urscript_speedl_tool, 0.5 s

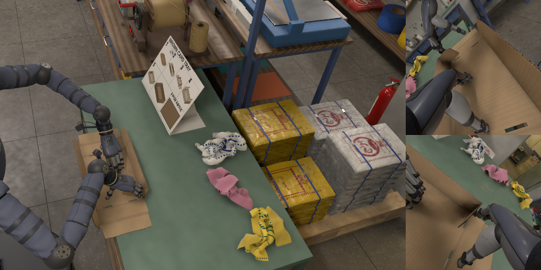R -164 1362 966, -8 100 -3, 92 9 38, 96, tips 15 -13 123, 20 101 126, 4 106 125, -12 107 122, -28 105 102. L -252 1415 1161, 2 100 -2, -44 3 90, 96, tips 15 12 122, 21 -106 124, 4 -107 125, -13 -107 122, -28 -104 102. Base. Camera 2270, 8 72 69, 99 -11 0

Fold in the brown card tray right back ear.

speedl(in_tool([0.084, 0.022, 0.007, 0.00, 0.00, 0.00]), a=5) # right
rq_move(0) # right
set_thumb([0.000, 0.000, 0.000]) # right
set_index([0.002, 0.006, -0.001]) # right
set_middle([0.000, 0.000, 0.000]) # right
set_ring([0.000, 0.000, 0.000]) # right
set_little([0.000, 0.000, 0.000]) # right
speedl(in_tool([0.000, 0.000, 0.000, 0.00, 0.00, 0.00]), a=5) # left
rq_move(19) # left
set_thumb([0.000, 0.000, 0.000]) # left
set_index([0.000, 0.000, 0.000]) # left
set_middle([0.000, 0.000, 0.000]) # left
set_ring([0.000, 0.000, 0.000]) # left
set_little([0.000, 0.000, 0.000]) # left
set_base([0.000, 0.000, 0.000])
